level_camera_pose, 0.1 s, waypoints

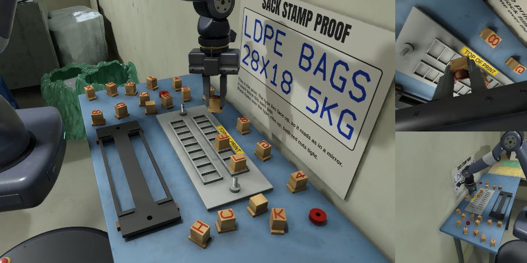R 41 372 642, 4 99 -12, 98 -6 -21, 25. Camera 460, 0 59 81, 100 1 0
R510593410504599488598494479025

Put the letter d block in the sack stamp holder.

R513593396509599486600492505014
